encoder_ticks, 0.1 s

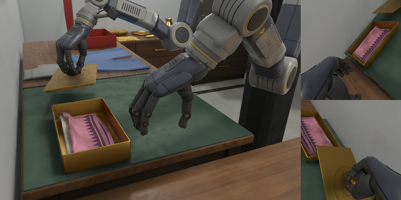R joints -19 41 30 77 -1 -81 -33, 618 -153 97, 1 0 -100, 93 37 0, 3, tips 17 39 123, 22 51 123, 0 62 127, -13 51 122, -28 52 109. L joints 16 35 4 85 23 -92 -38, 564 280 113, 0 0 -100, -91 41 0, 59, tips 15 -10 124, 21 -84 125, 4 -84 125, -13 -85 122, -28 -87 109. Torso joints 571. Base. Camera 804 659 359, -45 -80 -41, -88 48 1
1833,2517,2391,2920,2042,1131,1676,3,17,39,123,22,51,123,0,62,127,-13,51,122,-28,52,109,2234,2444,2089,3018,2308,1007,1621,59,15,-10,124,21,-84,125,4,-84,125,-13,-85,122,-28,-87,109,571,0,0,2048

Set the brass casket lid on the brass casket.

1825,2524,2385,2919,2034,1128,1691,0,19,66,109,20,40,118,5,42,118,-13,51,122,-28,52,109,2234,2444,2089,3018,2308,1007,1621,60,15,-10,124,21,-84,125,4,-84,125,-13,-85,122,-28,-87,109,571,0,0,2048
